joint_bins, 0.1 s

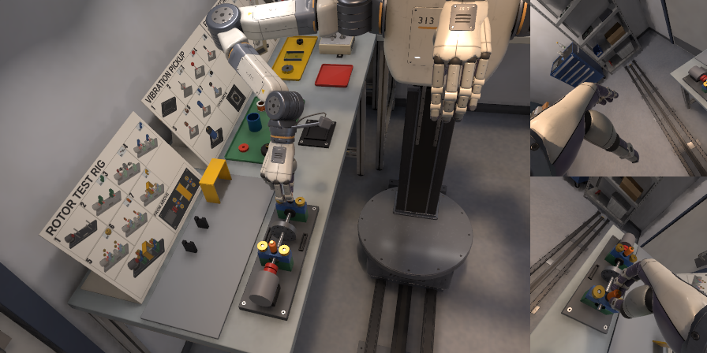R joints 88 81 -104 128 47 -56 62, 472 -323 119, 0 0 -100, 100 0 0, 8, tips 16 37 124, 24 61 125, 7 59 125, -11 42 56, -22 41 51. L joints 108 12 -60 91 70 -115 70, 508 -7 487, 0 0 -100, -100 0 0, 96, tips 15 12 123, 21 -106 124, 4 -106 125, -13 -107 122, -28 -104 102. Torso joints 743. Base. Camera 1126 -37 948, -61 -32 -73, -30 94 -16

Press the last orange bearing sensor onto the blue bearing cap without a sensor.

127 128 128 128 126 129 129 0 128 128 128 128 128 128 128 128 128 128 128 128 128 128 128 128 128 128 128 128 128 128 255 128 128 128 128 128 128 128 128 128 128 128 128 128 128 128 128 128 128 128
